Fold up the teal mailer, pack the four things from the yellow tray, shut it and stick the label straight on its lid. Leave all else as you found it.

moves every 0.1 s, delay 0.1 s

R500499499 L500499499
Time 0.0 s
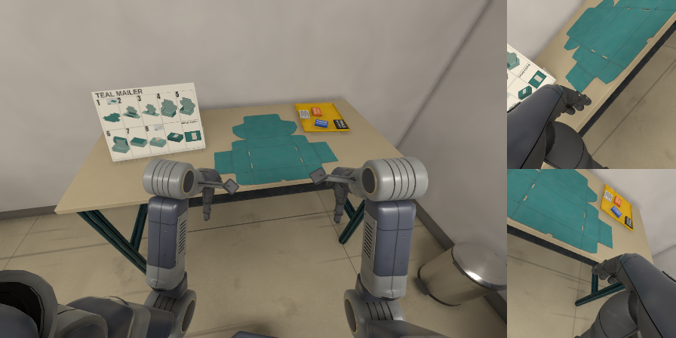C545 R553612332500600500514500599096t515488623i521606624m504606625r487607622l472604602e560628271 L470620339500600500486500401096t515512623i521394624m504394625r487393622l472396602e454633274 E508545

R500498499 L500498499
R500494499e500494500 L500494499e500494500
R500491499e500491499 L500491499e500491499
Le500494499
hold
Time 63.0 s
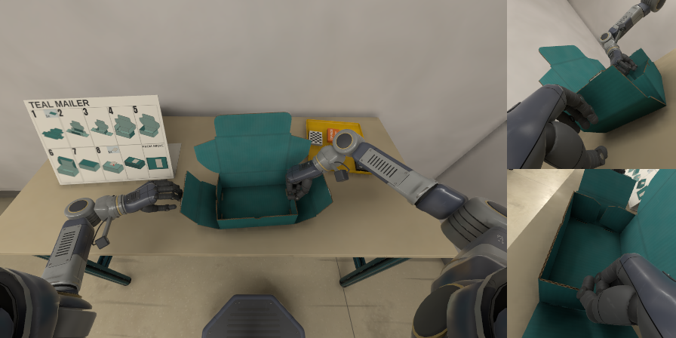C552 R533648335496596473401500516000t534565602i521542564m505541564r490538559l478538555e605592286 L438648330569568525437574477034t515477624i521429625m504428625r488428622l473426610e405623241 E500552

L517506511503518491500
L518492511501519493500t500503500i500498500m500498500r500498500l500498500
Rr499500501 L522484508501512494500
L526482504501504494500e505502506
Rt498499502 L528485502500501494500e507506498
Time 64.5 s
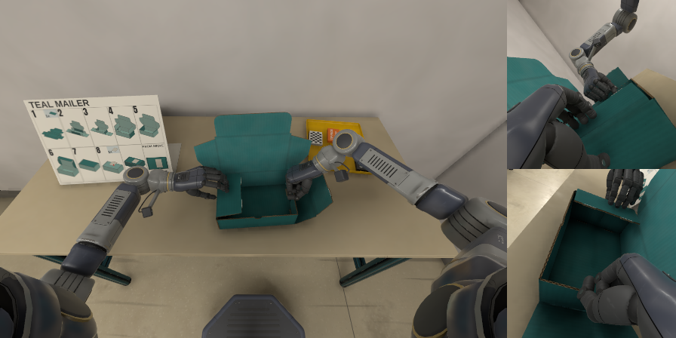C552 R533648335496596473401500516000t534566602i521542564m505541564r490538558l478537555e605592286 L472642336566575504425566495050t515485624i521421625m504420625r487421622l473419610e404619262 E500552

Rr500500501l500501500 L508509500504506536500t501491499i500504500e478467529
L505512499506509535500i500504500e484466534
L502513498508510531500t500495500i500504500m500503500r500502500l500501500e491469532
Rt500499502 L498512497508510521500i500504500m500503500r500502500l500502500e496479522
Rl500500501 L494511496506510511500t500497500i500504500r500502500l500503500
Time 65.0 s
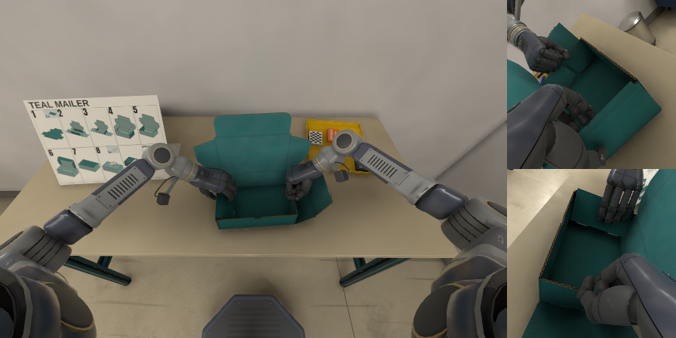C552 R533649335496596473401500516000t534565601i521542564m505541564r490538558l478538554e605592285 L472649335511599510401509512036t516475624i521424625m504424625r487427622l473425609e394603276 E500552

L495509496503506503500t500497500i500504500m500503500r500503500l500503500
Rl500499501 L496507496500502499500
L496506497499501498500i501506500
L497505498t500498499i501506499
Rt499498503 L497506499t500497499i501507499
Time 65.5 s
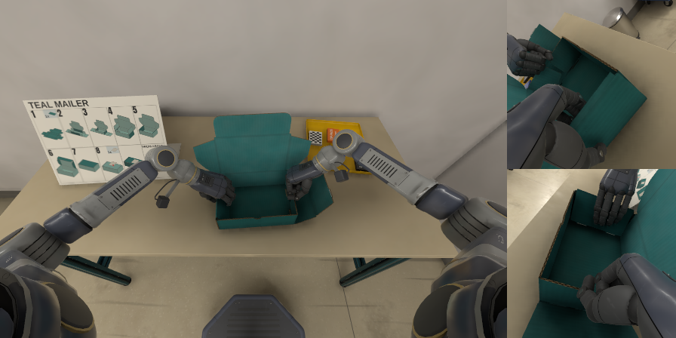C552 R533649335496596473401500516000t535566601i521542564m505541564r490538559l478537554e605592285 L471652334508599513402506520032t516472624i520423625m504427625r487431622l473428609e393602277 E500552

L498508499t500496499i501507499m500502499
Rl500501501 L498509499t500496499i500507499
Rt499497503 L497508500t500494499i500510499m500504499r500501500l500501500
Lt500494499i500510499r500502500l500503500
Lt500494499i500510499m500504500r500502500
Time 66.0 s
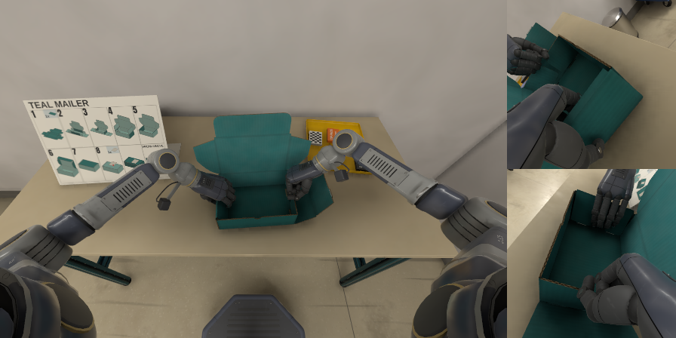C552 R533648335496596472401500516000t534566602i521542564m505541564r490538559l478537554e605592286 L471655334508599512402506520023t516466622i520426625m504430624r488431622l473429609e394603277 E500552

Lt500494498i500511499m500504500r500503500l500503500
Lt501493498i500511499m500504500l500503500
Lt501491497i500512498m500504499r500503500
R499502498 Lt501490497i500512498m500504499l500502500
R499493497t500497503l499501501 Lt501489496i500513497m500504499r500502500l500502500
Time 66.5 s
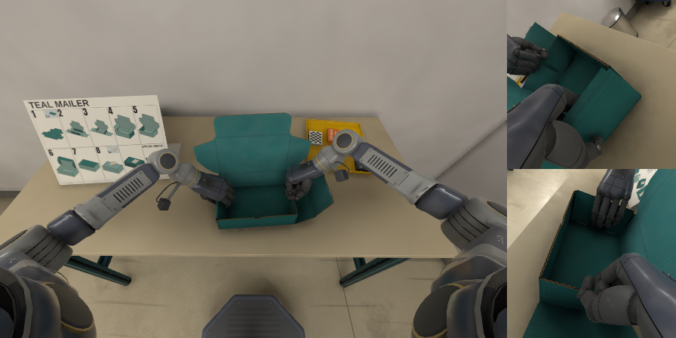C552 R533648335496596472401501516000t534566602i521542564m505541564r490538559l478537554e605592286 L471655334508599512402505520016t516463622i521430625m504433624r488435622l473433609e394603277 E500552

R493482494500502499500 Lt501488496i500513497m500504499r500502500
R483472488503507499500t500500499r500500499l500500499e509489496 Lt502487495i500513497m500504499l500502500
R472474481506513498500t500502498e511488493 Lt502486495i499513497m500504499
R461485476509519497500t500502498e509492493 Lt502485494i499514496m500504499r500502500l500502500
R456491474510522498500e503494500 Lm500504499
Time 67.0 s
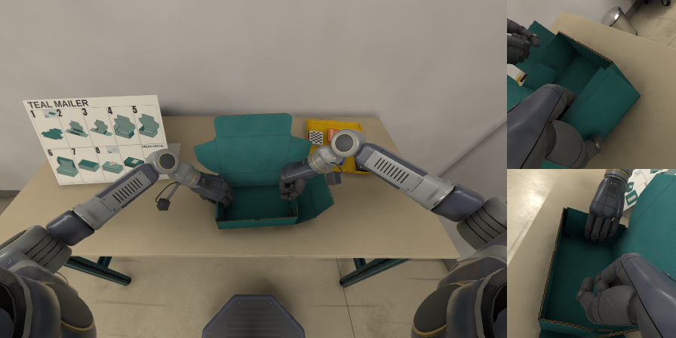C552 R524638329496598479405502530000t534564603i521542564m505541564r490538559l478538554e609588283 L470655333507599512402505520010t515460621i521434625m504437624r488438622l472436609e394603276 E500552

R457493475510522499500e496497508 Lt503486494r500502500
R458494476510520499500t500501499e485508515 Li500513496m500504499l500501500
R454496477509519499500e468523522 Lt503486495
R449498478509519499500 Li499514496r500501500l500501500
R448502483507515499500 Lm500504499
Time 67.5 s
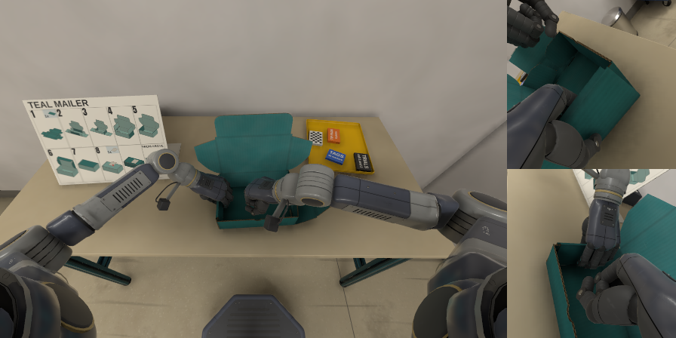C552 R498635316495600499423497564000t535564602i521542564m505541564r490538559l478538554e602591289 L470655334508599512402505520008t515459621i521435625m504438624r488440622l472438609e394603276 E500552

R449507489504508500500 Lt503485494m500505499r500501500l500501500
R456510494502503500500e452513519
R466510496e463506514
R481507498e478503506 Lt504485494i500515496m501505498r500501500l500501500
R494502499 Lt504484494
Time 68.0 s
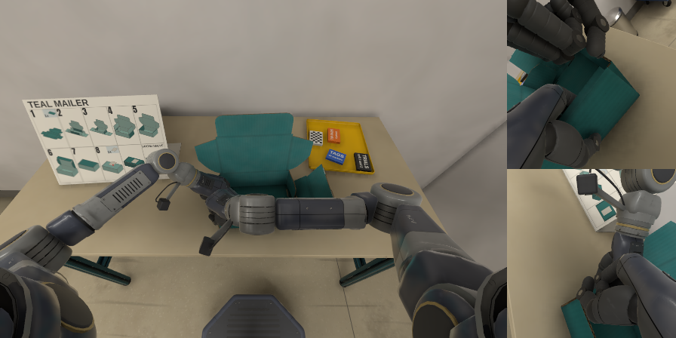C552 R475639312496600505430494571000t535564602i521542564m505541564r490538559l478538554e573602301 L471655333508599512402506520006t515458621i521435625m504439625r488441622l472439609e395603276 E500552

Lt504485494
R501500499 Lt504484493i499516495m500506498r500501500l500502500
Lt504480491i499518494m500507498
Lt505477488i499519493m500508497
Lt505475487i499520493
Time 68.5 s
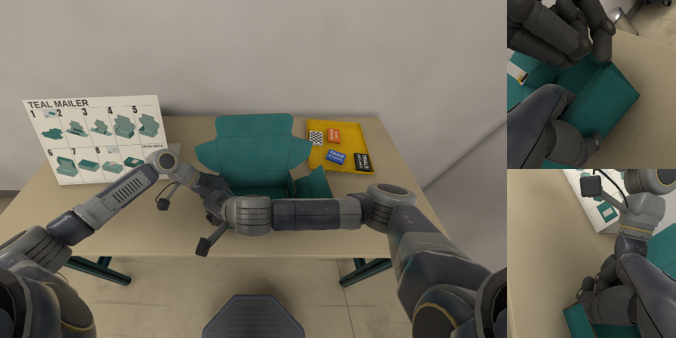C552 R474640312495600505430493571000t535564602i521542564m505541564r490538559l478538554e573603301 L470655334508599512402505520005t515458622i521437625m504440625r488442622l472441609e394603276 E500552

Lt506475487i499520492m500508496r500501500
Lt504483492i499516494m500506497
R501501499500501500500 Lt505480490i499518493m500507497r500501500
R499511502 Lt505481492i499517494m500506498
R498521505500502500500 Lt505480491
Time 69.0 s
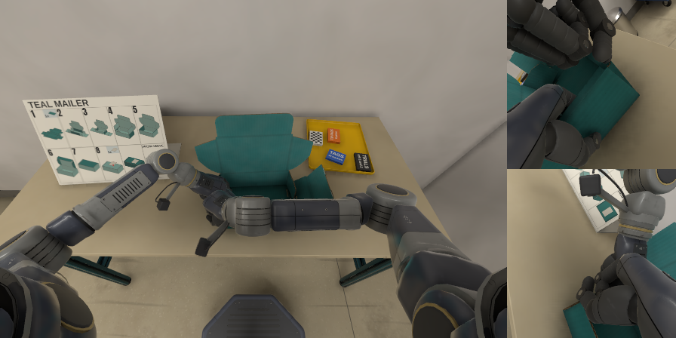C552 R474640312495600505431493572000t535564602i521542564m505541564r490538558l478538554e573603301 L470655334508599512402506520004t515457621i520437625m504441624r488443622l472441609e394603276 E500552

R499520504 Lt505483493i500516495
R501515500 Lt505479490i500517494m501507497
R502511499 Lt506476488i499520493
R503513498 Lt506475486i499520491m501508496
R504516498e503502498 Lt505477489i499520493r500502500l500502500
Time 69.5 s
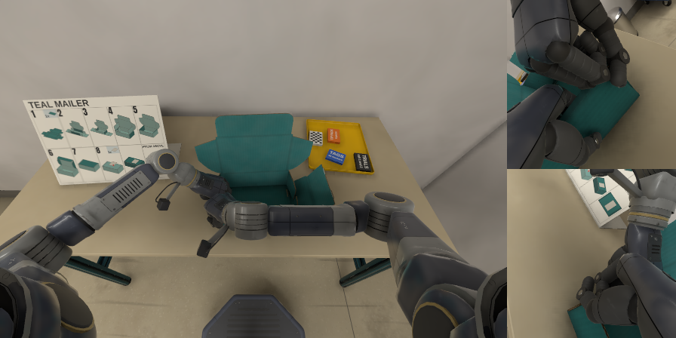C552 R473648314494600506432491573000t535564602i521542564m506541563r490538558l478538554e573607299 L470655334508599512402505520003t516457622i520437626m504441625r488443622l472441609e394603276 E500552

R505519498 Lt506474487i500521492m500509496
R506520498m500499502
R506520498 Lt504480491i499517494m500507497r500504498
Lt501493497i499506498m500503499r500501499
R507521497m500499504 Lt500501500i499499500m500499500r500499500l500498500
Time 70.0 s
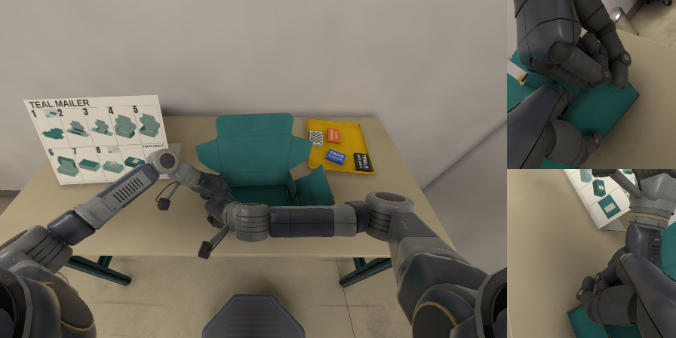C552 R473648315493599508431489572000t535564602i521542564m505541562r490538558l478538554e573606299 L471655334508599512402506520004t516457622i521437626m504441625r487444622l472443609e395603277 E500552

Lt500502500i499498500m501498500r500497500l500497500
hold
R506521498m500499504
R506520498
R505516498
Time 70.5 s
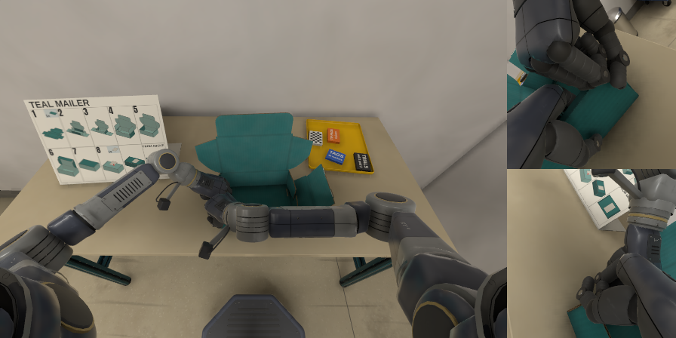C552 R473648315493599509431489572000t535564602i521542564m505540563r490538558l478538554e573607299 L470655334508599512402505520009t515460622i520435626m505438625r487441622l472440609e395603277 E500552

R504510498m500500503 Li501501499m499500499
R503499498
R501489498 Lt500505500i501497500m500496500r500495500l500495500
R500483499 Lt500511501i500496500m500495501r500491500l500491500
R500483498m500501498e498491506 Lt499513502r500493500
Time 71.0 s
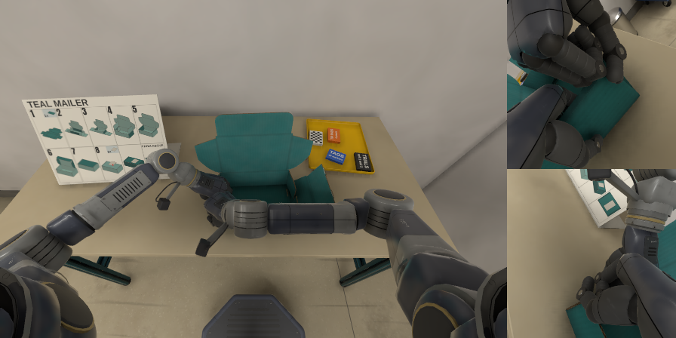C552 R473644313495600505432493573000t535564602i521542564m505539566r490538558l478538554e572605299 L471655334508599512402506520014t516463622i521432626m504436625r487438622l472438609e394603276 E500552

R500489498e499492505 Lt499510501i500499499
R500494498 Lt499504501m499500500
R501497499m500500499
Lt500495500i500502500m500501500r500503500l500503500
Lt501489498i500505499m500503499
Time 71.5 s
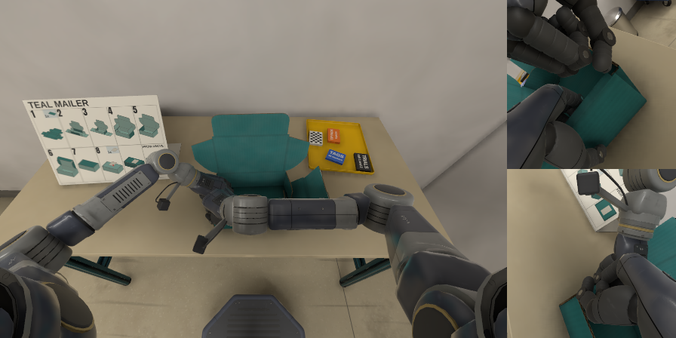C552 R473641313495600505432493573000t535564602i521542564m505540564r490538558l478538554e571603301 L470655334508599512402505520027t515473624i521430625m504433625r487434622l472432609e394603276 E500552

Lt501491498m500502499
Lr500502500l500502500
Lt500497499
L501499498t500499500
R501500499
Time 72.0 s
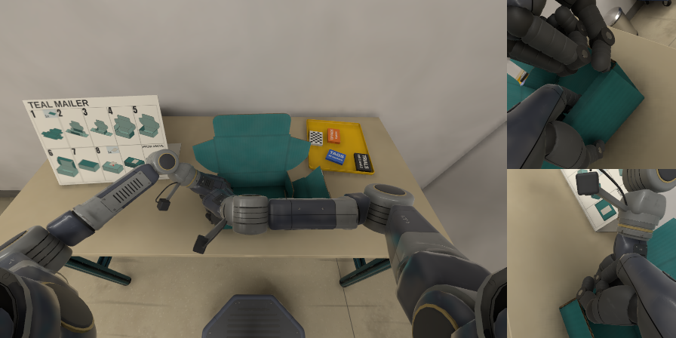C552 R473641313495600505432493573000t535564602i521542564m505540564r490538558l478538554e571603301 L470656333508599512402505520020t515468623i521432625m504435624r487437622l472435609e394603276 E500552

L501499498
R501500499 Li500503500
Li500502500
Lt500498500m500500501
R504493498 L499499500500502501500t500499500r500501500
R509481495 L497499501500507501500l500501500
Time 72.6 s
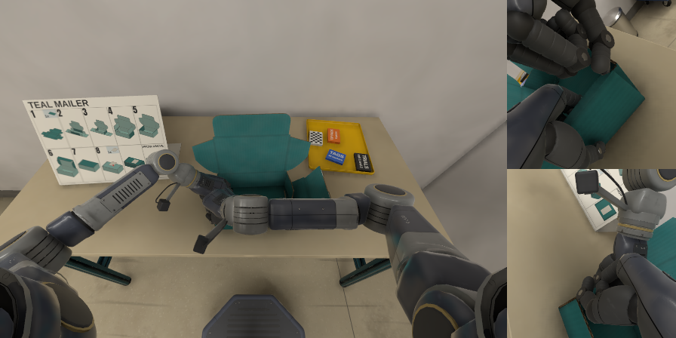C552 R474641313495600505432494573000t535564602i521542564m505540564r490538559l478538554e572603301 L470655333508599512402505520021t515470624i521432625m504435625r487437622l472435609e394603275 E500552

R525472498501497501500 L497499501500507500500t501493498i499505499m500502499
R549469505503492503500e559482484 L499499500t501484495i499509498m501504498
R566469510503488504500e580473467 L501499498500501501500t502477492i499513497m501506498
R571471511503487504500e581467451 Lt502480492i500513496
R568476512503488505500 Lt502484494i500514496m500505499r500502500l500502500
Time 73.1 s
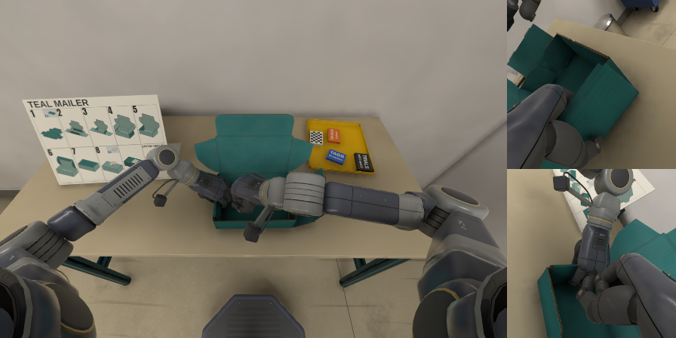C552 R496625316490599508423487563000t535564602i521542564m505540564r490538558l478538554e595595294 L469655334508599511404504527006t515459621i520436624m505440623r487438622l472436609e395602278 E500552

R562484512503489506500 Lt502486494i500515495m500506498
R558489513504490507500 Lt502481492i499517494m500507498
R557494515504492508500 Lt503478489i499517493
R556499516505493510500e503525443 Lt503476488i499518493m500507497r500502500l500501500
R556502515505493511500e488545452 Lt503477489m500508497r500503500l500502500
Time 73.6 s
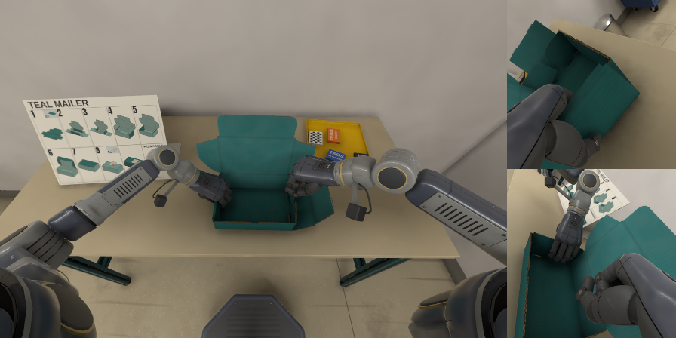C552 R530618324476596513416473547000t535564602i521542564m505540564r490538558l478538554e622583258 L469655334508599511404504527004t515459621i521438624m504442624r487440622l472438609e395602278 E500552

R564504516506491512500e483541468
R570505518507490514500e486527487 Lt503476489i499519493l500502500
R562505516506492513500e492514503 Lm501509496r500501500
R547504512504494509500e496505512
R525502506502496504500e499501511 Lt503475488i499520492m500510496r500501500l500502500
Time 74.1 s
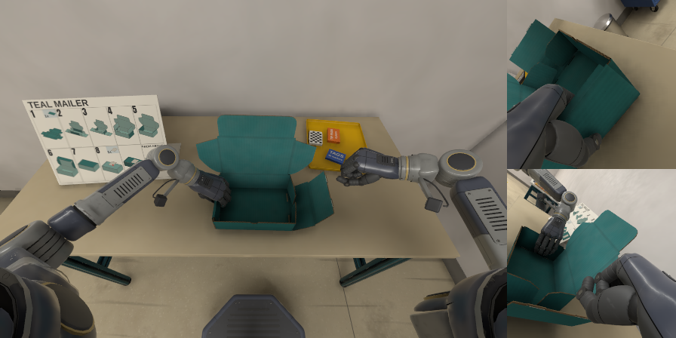C552 R563620334451585519421448531000t535564602i521542564m505540564r490538558l478538554e615601243 L469655334508599511404504527003t515459622i521439625m504442624r487443622l472441609e394602278 E500552

Re500499506
hold
L499499499
R499500499
hold
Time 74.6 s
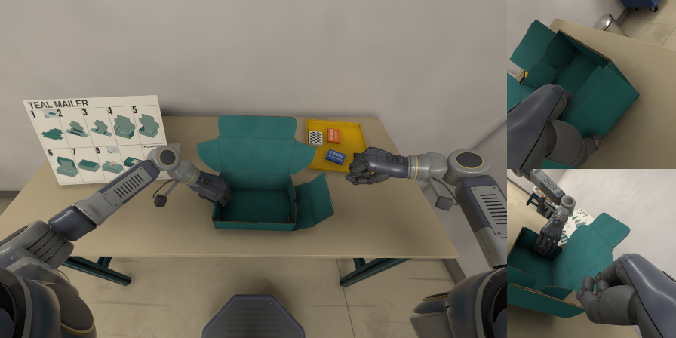C552 R567620335449584518421446528000t535564602i521542564m505540564r490538558l478538554e614601246 L469655334508599511404504527003t514459622i519439624m503442624r487444622l472443609e394602278 E500552

R499500500 L499500500m502510495r500501500
hold
L498499499
hold
hold
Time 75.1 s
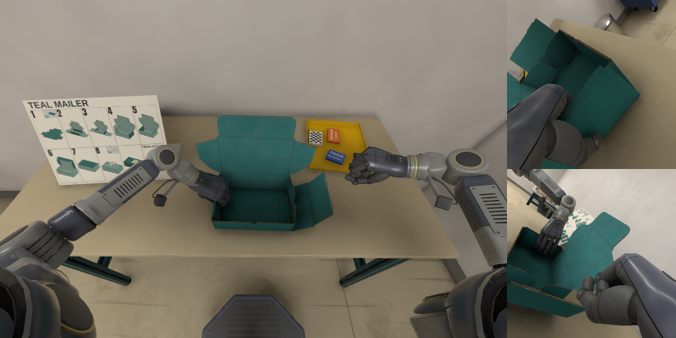C552 R567620335449584518421446528000t535564602i521542564m505540564r490538558l478538554e614601246 L469655334508599511404504527003t514459622i519439624m505442624r487444622l472443609e394602278 E500552

hold
Rt500499501i500498504m500500501 Lt503475488m500511494
Rt499488511i499492522m500498513r500499502l500499501
Rt494465522i500511551m500510540r500497525l502494512
Rt487439520i502549557m499541556r498526558l500506541
Rt484444510i504564539m499564545r496559559l496540552
Rt488459500i500548510m499554520r498569534l491571532
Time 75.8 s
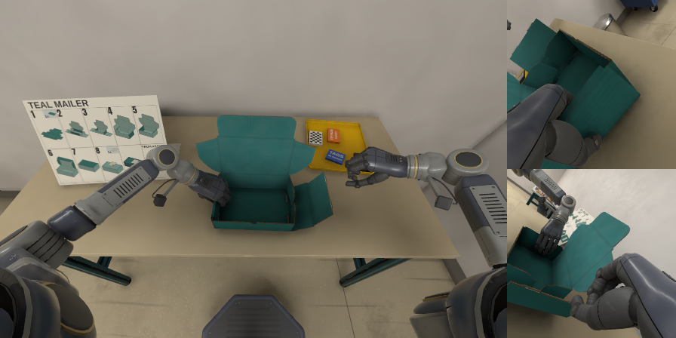C552 R567620335449584518421446528005t530531624i521552616m505550605r490535588l478531571e614601246 L469655334507599511404504527003t514459622i519439624m504442624r487444622l472443609e394602278 E500552

Rt491479496i499522497l495556508
Ri498510497m500511499r501518498 Lt502476488
Rr500507498l501507497
Ri500506498r500503499l500505497
Rl500504498
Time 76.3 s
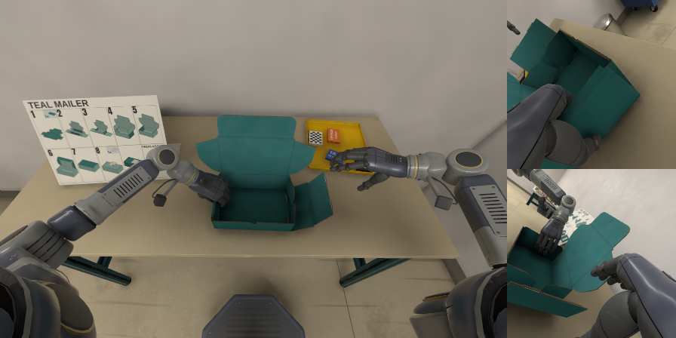C552 R567620335449584518421446528096t515488623i521603625m504606625r488605622l472600605e614601246 L469655334507599511404504527003t514459622i519440624m504443624r487444622l472443609e394602278 E500552

R499500498t500506502i500496501m500496500r500496500l500498501
R499502496i500496501m500495500r500495500
R499505494500501500500t500509501i500493500m500492500r500492500l500495503
R500508491500502500500t500512500i500494499m500488500r500488500l500493503 Lt502476489m501512494
R500511490500503500500i500494499m500488500r500488500l500492504
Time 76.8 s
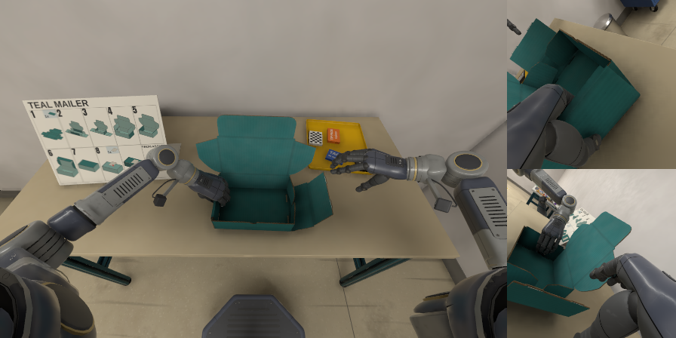C552 R566622334449584518421446529089t515495625i521597627m504601625r488601622l472600605e614602244 L469655334507599511404504527003t514459622i519440624m504443624r487444622l472443609e394602278 E500552

R500513490501503501500t500509499i500492499m500488500r500488500l500488503
R500515489501503502500t500512500i500490500m500488500r500488500l500488501e492510486
R500524490501502504500t500513500i500490500m500488500r500488500l500488500e488514489
R499534493503500507500t500512500i500489500m500488500r500488500l500489500e483520494
R496542498505497511500t500510500i500489500m500489500r500490500l500495500e480522506
